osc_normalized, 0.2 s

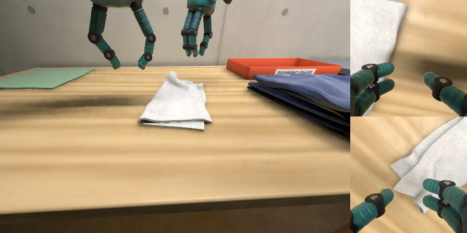R 629 -66 113, -4 5 -100, -76 65 6, 35, tips 0 -27 145, 12 25 147, -12 25 147. L 486 98 107, 6 0 -100, -18 98 -1, 35, tips 0 27 146, 12 -26 147, -12 -25 147. Base. Head 0 32. Camera 188 0 154, 85 0 -53, 0 -100 0

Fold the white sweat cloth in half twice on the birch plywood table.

[0.033, 0.028, 0.005, -0.016, -0.032, 0.219, 0.44, 0.000, 0.000, 0.000, 0.000, 0.000, 0.000, 0.000, 0.000, 0.000, 0.000, 0.000, 0.000, 0.000, 0.000, 0.000, 0.44, 0.000, 0.000, 0.000, 0.000, 0.000, 0.000, 0.000, 0.000, 0.000, 0.000, 0.000, 0.000, 0.000, 0.000]
